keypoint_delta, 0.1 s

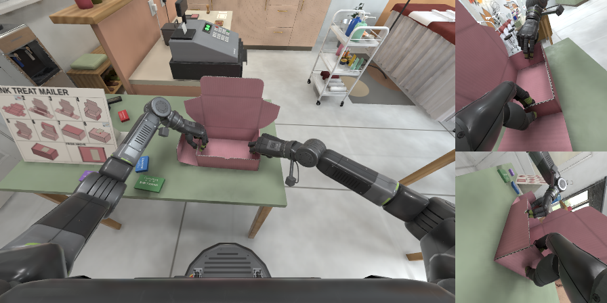R 119 555 417, -16 86 49, -91 -31 26, 12, tips 12 34 123, 23 59 124, 6 62 124, -10 43 56, -22 42 51. L -117 557 438, 8 99 -15, -98 4 -21, 0, tips 12 -40 123, 22 -50 123, 7 -54 127, -10 -43 56, -22 -42 51. Base. Head 0 52. Camera 602, 0 80 60, 100 0 0

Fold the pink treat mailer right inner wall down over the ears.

R492515501503501494523511488t507525490i498489496m499487494r500500500l501500501 L500502500500501498500501498t505472486i498511495m498516491r500501500l500500500 B500500500 E500500
